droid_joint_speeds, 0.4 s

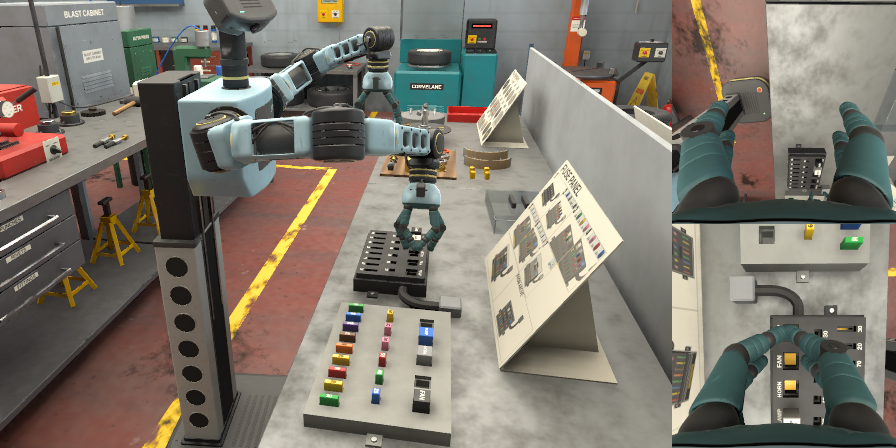R joints 103 29 -112 93 -89 97 67, 482 -195 964, -4 -42 -91, -99 10 0, 0, tips 19 -3 130, 19 6 132, -19 27 131, -19 -27 131. L joints 125 74 -98 117 -70 108 39, 381 309 1128, 0 0 -100, 99 -11 0, 112, tips 19 66 131, 19 -66 131, -19 -66 131, -19 66 131. Torso joints 705. Base. Camera 396 -1248 1473, -8 91 -40, 100 8 -1

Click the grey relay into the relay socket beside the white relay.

[0.09, 0.64, -0.14, 0.20, -0.25, -0.07, -0.42, 1.00, 0.000, 0.000, 0.000, 0.000, 0.000, 0.000, 0.000, 0.000, 0.000, 0.000, 0.000, 0.000, 0.00, 0.00, 0.00, 0.00, 0.00, 0.00, 0.00, 0.00, 0.000, 0.000, 0.000, 0.000, 0.000, 0.000, 0.000, 0.000, 0.000, 0.000, 0.000, 0.000, 0.000, 0.000, 0.000, 0.000]
